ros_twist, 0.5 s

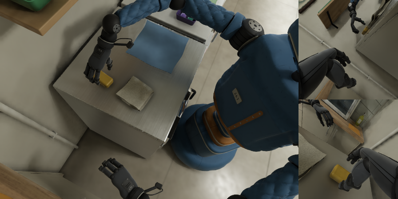R 693 -328 916, 4 3 -100, 80 60 5, 73, tips 16 2 123, 28 91 125, 6 91 125, -17 92 121. L 759 59 834, 47 -46 -75, -22 77 -60, 52, tips 17 -12 124, 27 -81 124, 6 -81 124, -16 -81 121. Camera 694 107 1618, -21 -34 -92, -94 32 9

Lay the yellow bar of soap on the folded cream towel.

right_twist: {linear: {x: -0.004, y: -0.001, z: -0.023}, angular: {x: 0.00, y: 0.00, z: -0.01}}
right_gripper: {position: 0.070}
right_thumb: {thumb_x: 0.000, thumb_y: 0.004, thumb_z: 0.000}
right_index: {index_x: 0.000, index_y: -0.003, index_z: 0.000}
right_middle: {middle_x: 0.000, middle_y: -0.002, middle_z: 0.000}
right_ring: {ring_x: 0.000, ring_y: -0.003, ring_z: 0.000}
left_twist: {linear: {x: 0.000, y: 0.000, z: 0.000}, angular: {x: 0.00, y: 0.00, z: 0.00}}
left_gripper: {position: 0.052}
left_thumb: {thumb_x: 0.000, thumb_y: 0.000, thumb_z: 0.000}
left_index: {index_x: 0.000, index_y: 0.000, index_z: 0.000}
left_middle: {middle_x: 0.000, middle_y: 0.000, middle_z: 0.000}
left_ring: {ring_x: 0.000, ring_y: 0.000, ring_z: 0.000}
